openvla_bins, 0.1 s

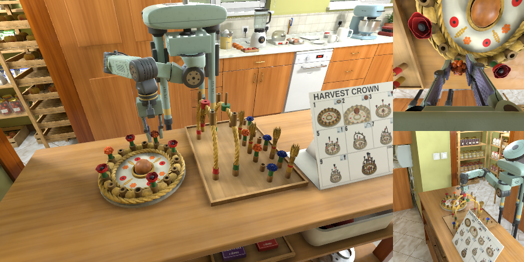R -157 13 795, 3 84 54, -97 15 -17, 30. Base. Camera 522, -4 -84 -54

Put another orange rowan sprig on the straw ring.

128 130 130 128 128 128 54 128 128 128
